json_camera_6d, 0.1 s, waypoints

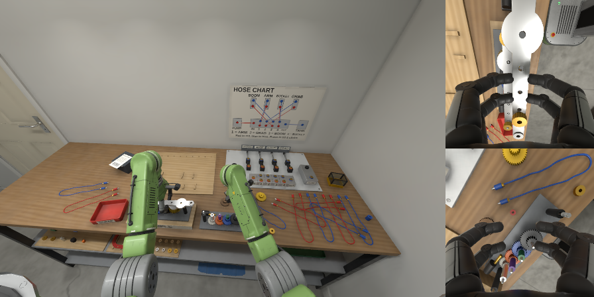R 77 272 744, 16 69 71, 57 52 -64, 47, tips 19 -31 131, 18 32 130, -18 32 130, -18 -32 131. L -255 244 681, 0 77 63, -2 63 -77, 18, tips 18 18 129, 18 -16 130, -18 -16 130, -18 17 130. Base. Camera 778, 0 -77 -63
{"right": {"position": [0.077, 0.272, 0.744], "rotation": [0.807, -0.504, 0.308, 0.568, 0.522, -0.636], "gripper": 0.047, "thumb": [0.019, -0.031, 0.131], "index": [0.018, 0.032, 0.130], "middle": [-0.018, 0.032, 0.130], "ring": [-0.018, -0.032, 0.131]}, "left": {"position": [-0.255, 0.244, 0.681], "rotation": [1.000, 0.017, -0.014, -0.022, 0.634, -0.773], "gripper": 0.018, "thumb": [0.018, 0.018, 0.129], "index": [0.018, -0.016, 0.130], "middle": [-0.018, -0.016, 0.130], "ring": [-0.018, 0.017, 0.130]}, "base": [0.000, 0.000, 0.000]}

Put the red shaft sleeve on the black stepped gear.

{"right": {"position": [0.084, 0.254, 0.765], "rotation": [0.473, -0.770, 0.428, 0.867, 0.322, -0.380], "gripper": 0.047, "thumb": [0.018, -0.031, 0.130], "index": [0.018, 0.032, 0.130], "middle": [-0.018, 0.032, 0.130], "ring": [-0.018, -0.032, 0.131]}, "left": {"position": [-0.254, 0.244, 0.680], "rotation": [1.000, 0.011, -0.012, -0.016, 0.632, -0.774], "gripper": 0.003, "thumb": [0.019, 0.005, 0.122], "index": [0.012, 0.005, 0.117], "middle": [-0.025, 0.005, 0.117], "ring": [-0.025, -0.004, 0.118]}, "base": [0.000, 0.000, 0.000]}
